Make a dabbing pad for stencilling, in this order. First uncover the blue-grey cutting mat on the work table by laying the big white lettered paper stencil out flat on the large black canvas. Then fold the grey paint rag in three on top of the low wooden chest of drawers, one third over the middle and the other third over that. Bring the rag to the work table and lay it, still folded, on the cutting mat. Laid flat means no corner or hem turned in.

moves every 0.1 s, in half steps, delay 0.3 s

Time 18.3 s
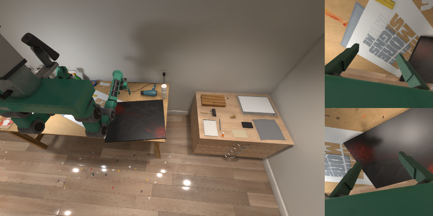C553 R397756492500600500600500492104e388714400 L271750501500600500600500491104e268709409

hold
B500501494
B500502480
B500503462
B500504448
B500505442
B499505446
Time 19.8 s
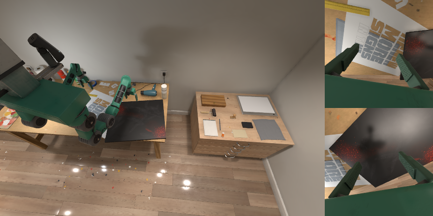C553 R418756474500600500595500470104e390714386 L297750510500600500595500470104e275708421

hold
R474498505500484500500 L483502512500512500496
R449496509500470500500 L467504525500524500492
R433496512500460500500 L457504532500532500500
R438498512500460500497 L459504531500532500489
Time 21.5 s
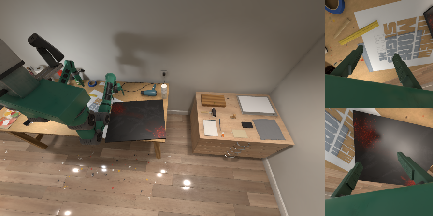C553 R383754480500600500587500550097e381711388 L275753527500600500559500419081e270704434

R448496510501460502500 L466504526500528500500
R445496509500460500497 L466504526500528500497
R445498509500460500500 L466504526501528502500
R446496511500462500500 L466504526502530499496
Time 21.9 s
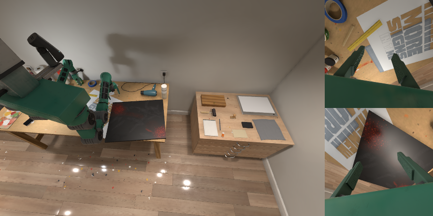C553 R373754482500600500570500572097e378709389 L268754533500600500541500409074e268702438

R445498509500462500496 L466504528502530499500
R444496512500460500500 L464506527500530500496e485494526
R441496510500460500500e482486514 L464504527501528502500e486496528
R441496510500462500500e480484515 L464506527500530500496
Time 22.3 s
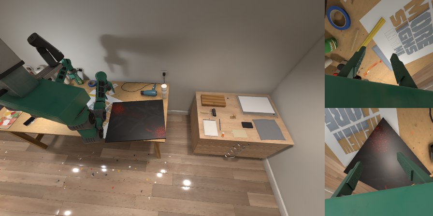C553 R362753484500600500548500588093e375708392 L262755538500600500521500402067e266699443

R439494511501462502500e479482518 L461502530502530499500
R440498513501460502497e478482519 L461504530502530499496e482492530
R438496512500460500500e476484519 L459506531501532502500
R439496509500464500500 L463506529500530500500
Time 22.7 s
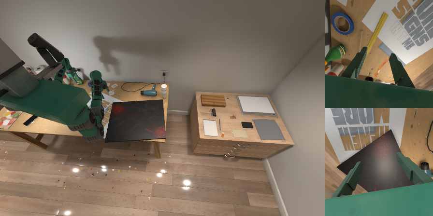C553 R350752486501600500522500598093e371705395 L254756543500600499501499400060e263697449

R459496507500478500500 L476502519500520500500
hold
R500502500500498500500 L502502499
Le500520496
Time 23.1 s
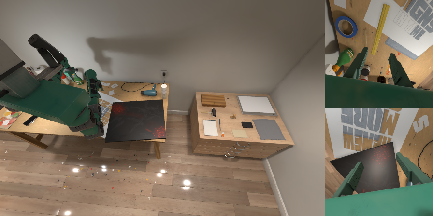C553 R338752489500600500496500600090e366702399 L247757550500600499480499402056e259694455

hold
R500498500
hold
hold
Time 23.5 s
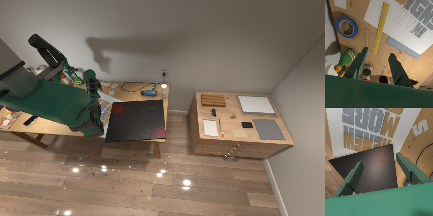C553 R337752489500600500494500600090e366702400 L246757550500600500478500402056e259693456

hold
R500506500e500498500 L498506501e499516498
R500516500 L500516500e499526498
R500530500e502530499 L499530498e501534497
R500540500e500546500 L500540500e501538497
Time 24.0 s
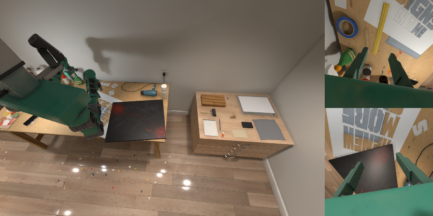C553 R337752489500600500494500600090e366702400 L246757550500600500479500402056e259694456

R500548500e500554500 L500550500e499550498
R500556500e500558500 L500556500e499556498
R500564500e502560499 L500564500e499560498
R500564500e502556499 L500562500e499556498
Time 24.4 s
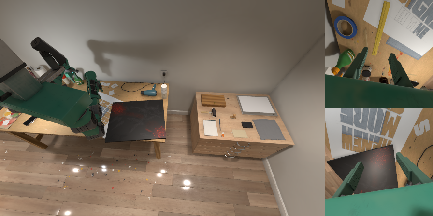C553 R337757489500600500494500600090e366707400 L246762550500600500479500402056e259700456

R500554500e502550499 L500552500e499550498
R500546500e500548500 L501544502e501546497
R500546500e500548500 L500548500e501548497
R499546498e500546500 L500548500e499548498
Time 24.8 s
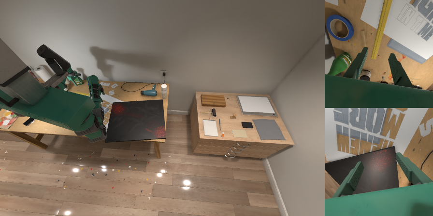C553 R337769489500600500494500600090e366718400 L246775550500600499479499402056e259712456

R500546500e500546500 L500546500e499548498
R500546500e500548500 L500544500e499546498
R500548500e500548500 L500548500e501546497
R500544500e500544500 L500546500e499544498
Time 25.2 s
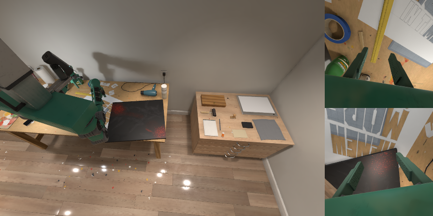C553 R337779489500600500494500600090e366728400 L246784550500600500479500402056e259721456

R500544500e500544500 L500544500e500544500
R500542500e500544500 L500542500e499544498
R500542500e500544500 L500542500e499544498
R500542500e500542500 L500542500e499544498
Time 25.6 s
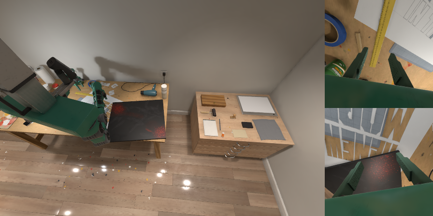C553 R337788489500600500494500600090e366737400 L246794550500600500479500402056e259731456

R500538500e500540500 L500536500e500542500
R500528500e500534500 L500528500e499536498
R500514500e500522500 L500516500e499522498
Le501510502
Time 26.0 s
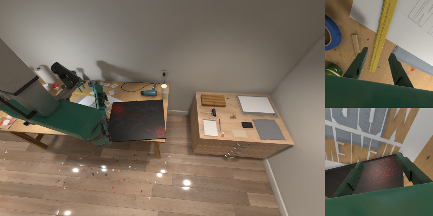C553 R337797489500600500494500600090e366746400 L246802550500600500479500402056e259739456

hold
hold
R500502500
L500502500
